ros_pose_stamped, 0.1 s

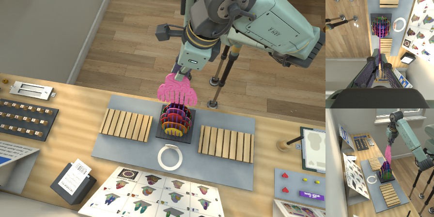R 600 -94 1221, 1 -24 -97, 100 2 0, 2. Camera 870 -55 1650, -36 -14 -92, -22 97 -6
pose: {position: {x: 0.5999, y: -0.0941, z: 1.2207}, orientation: {x: 0.696, y: 0.708, z: -0.086, w: 0.089}}
gripper: {position: 0.0025}

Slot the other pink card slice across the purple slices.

pose: {position: {x: 0.6006, y: -0.0934, z: 1.2147}, orientation: {x: 0.698, y: 0.705, z: -0.090, w: 0.089}}
gripper: {position: 0.0000}
